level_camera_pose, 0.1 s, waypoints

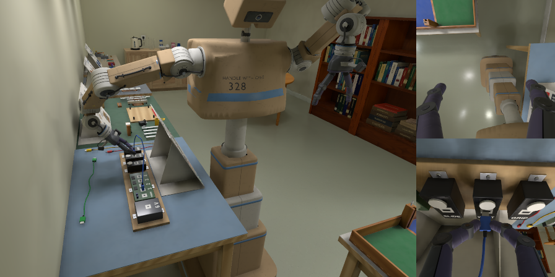R -341 627 1157, 65 72 26, -36 -1 93, 13, tips 0 -16 146, 0 14 146. L 434 255 887, 0 100 0, -93 0 -36, 126, tips 0 75 146, 0 -74 147. Base. Camera 705, 2 43 90, 100 -4 0
R415657539565572526464499593013t500500500i500500500 L609564472500600500407500464126t500500500i500500500 B500500500

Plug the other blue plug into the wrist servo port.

R415657539564572526464499593001t500508497i500488496
